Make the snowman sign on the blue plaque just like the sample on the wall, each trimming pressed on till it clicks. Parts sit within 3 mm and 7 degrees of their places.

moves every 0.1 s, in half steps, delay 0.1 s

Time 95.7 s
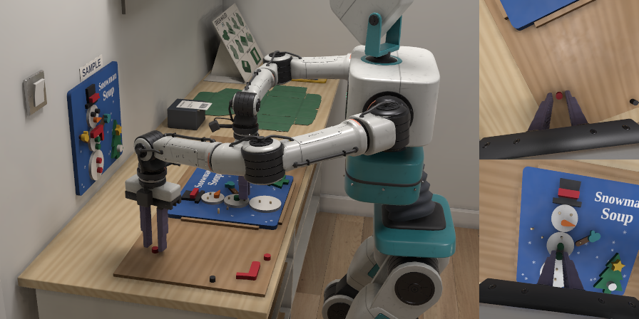C524 R509714678500600500521500598016e533643748 L454719617500600500589500454031e517643577

hold
R500502500
hold
hold
hold
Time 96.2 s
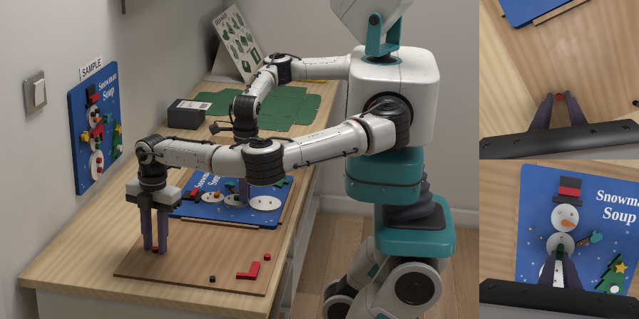C524 R509716678500600500521500598016e533644748 L454721617500600500589500454031e517643577

hold
R500498500
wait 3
R500506500
R500512500
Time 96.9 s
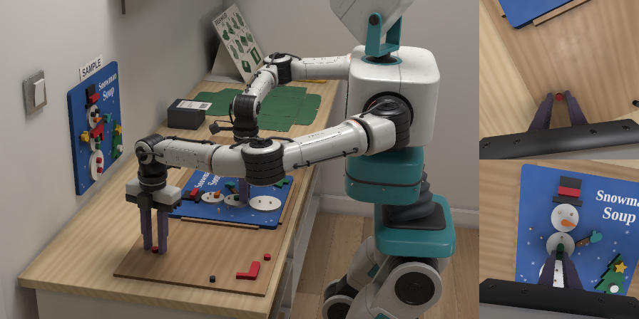C524 R509716678500600500522500598016e533644748 L454721617500600500589500454031e517643577

R500510500
hold
hold
R500502500
R500498500
